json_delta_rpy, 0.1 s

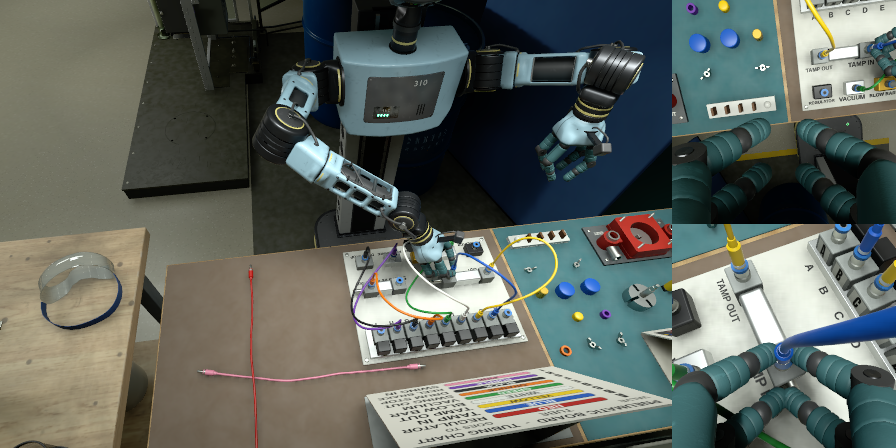R 518 38 934, 28 53 -80, 90 -42 3, 5, tips 19 -11 130, 19 10 131, -19 5 130, -19 -4 130. L 441 248 1177, 13 -2 -99, -15 -99 0, 17, tips 18 17 131, 19 -17 131, -19 -17 131, -19 17 131. Base. Camera 932 -323 1786, -56 11 -82, 16 99 3

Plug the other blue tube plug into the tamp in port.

{"right": {"position": {"x": 0.0, "y": 0.2, "z": -2.2}, "grip": 0.00}}
